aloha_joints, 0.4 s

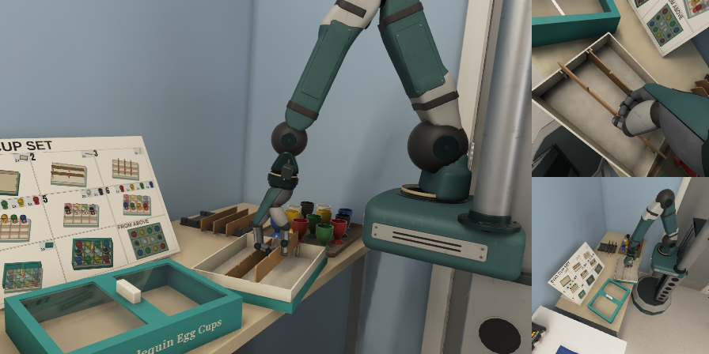R joints -28 18 141 16 16, 307 157 58, -53 -9 -84, 82 18 -54, 0, tips 18 50 120, 22 60 104, 5 63 110. Torso joints 618. Base. Camera -95 908 354, 52 -84 -16, -84 -53 6
[-0.485, 0.315, 2.467, 0.277, 0.280, 0.00, 0.018, 0.050, 0.120, 0.022, 0.060, 0.104, 0.005, 0.063, 0.110, 0.618, 0.000, 0.000, 0.000]

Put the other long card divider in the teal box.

[-0.482, 0.338, 2.467, 0.253, 0.278, 0.00, 0.020, 0.063, 0.113, 0.022, 0.057, 0.103, 0.005, 0.060, 0.109, 0.618, 0.000, 0.000, 0.000]
